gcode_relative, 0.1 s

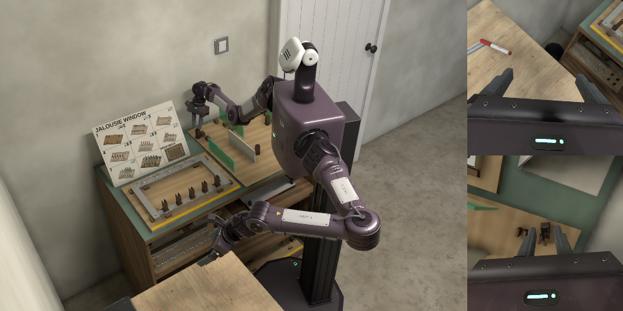R 339 -691 91, 19 18 -97, 68 -73 0, 30. L 474 273 266, 56 -32 -77, -50 -87 0, 110. Base. Camera 599 1207 1425, -18 -76 -63, -97 25 -2

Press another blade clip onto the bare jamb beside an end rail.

T1 G91 G1 X-0.2 Y0.5 Z-11.3
